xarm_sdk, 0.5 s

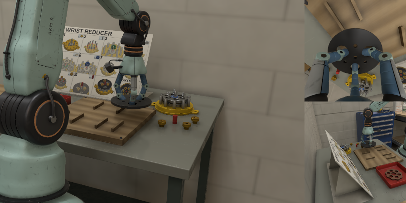R 315 -202 83, -1 1 -100, 99 15 -1, 37, tips 0 -26 145, 23 13 145, -23 13 145. Base. Camera -703 -244 409, 95 -3 -31, -1 -100 6
arm.set_servo_cartesian([315.3, -202.0, 82.8, -179.7, -0.4, 98.7])
arm.set_gripper_position(221)
arm.move_thumb(0.0, -26.4, 144.9)
arm.move_index(23.0, 13.4, 145.4)
arm.move_middle(-23.2, 12.6, 144.9)
base.move(0.0, 0.0, 0.0)

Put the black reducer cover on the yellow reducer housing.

arm.set_servo_cartesian([392.8, -276.7, 96.7, -180.1, 0.0, 97.3])
arm.set_gripper_position(132)
arm.move_thumb(0.0, -4.3, 134.2)
arm.move_index(-7.5, -3.9, 126.1)
arm.move_middle(5.8, -1.4, 128.9)
base.move(-0.2, -0.1, 0.0)
